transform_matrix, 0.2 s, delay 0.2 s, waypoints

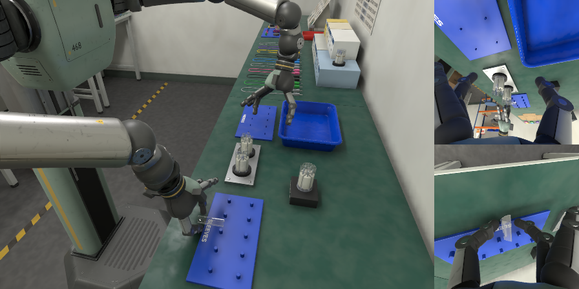R 498 -241 25, 25 28 -93, -3 96 28, 26, tips 0 -23 145, 23 101 131, 0 21 147, -23 102 129. L 629 164 107, -15 -34 -93, 92 -39 0, 105, tips 0 62 145, 23 -102 129, 0 -61 147, -23 -102 129. Base. Camera 664 -664 568, -21 79 -58, 97 24 -3
right matrix: -0.968 -0.033 0.248 0.498 0.039 0.958 0.283 -0.241 -0.247 0.284 -0.926 0.025; gripper: 0.026; thumb: 0.000 -0.023 0.145; index: 0.023 0.101 0.131; middle: 0.000 0.021 0.147; ring: -0.023 0.102 0.129
left matrix: 0.356 0.923 -0.147 0.629 0.857 -0.385 -0.342 0.164 -0.372 -0.003 -0.928 0.107; gripper: 0.105; thumb: 0.000 0.062 0.145; index: 0.023 -0.102 0.129; middle: 0.000 -0.061 0.147; ring: -0.023 -0.102 0.129
base: 0.000 0.000 0.000

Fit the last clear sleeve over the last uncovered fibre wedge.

right matrix: -0.968 -0.034 0.248 0.499 0.039 0.958 0.284 -0.242 -0.248 0.285 -0.926 0.024; gripper: 0.019; thumb: 0.000 -0.018 0.145; index: 0.023 0.102 0.130; middle: 0.000 0.017 0.147
left matrix: 0.356 0.923 -0.147 0.630 0.857 -0.385 -0.343 0.165 -0.373 -0.004 -0.928 0.106; gripper: 0.106; thumb: 0.000 0.063 0.145
